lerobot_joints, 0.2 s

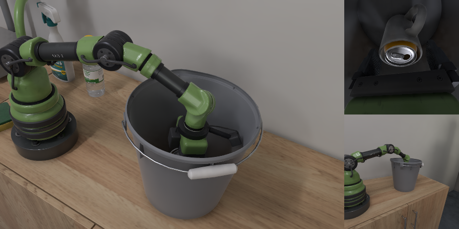R joints 34 68 50 -26 79 -48, 343 -246 99, -10 1 -99, -13 -99 1, 94. Camera 165 -679 651, 23 72 -66, 96 -26 6
{"j1.pos": 34.3, "j2.pos": 68.1, "j3.pos": 50.2, "j4.pos": -25.7, "j5.pos": 79.1, "j6.pos": -47.7, "grip.pos": 100}

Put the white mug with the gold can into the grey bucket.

{"j1.pos": 34.4, "j2.pos": 60.4, "j3.pos": 50.2, "j4.pos": -29.3, "j5.pos": 88.9, "j6.pos": -51.9, "grip.pos": 100}
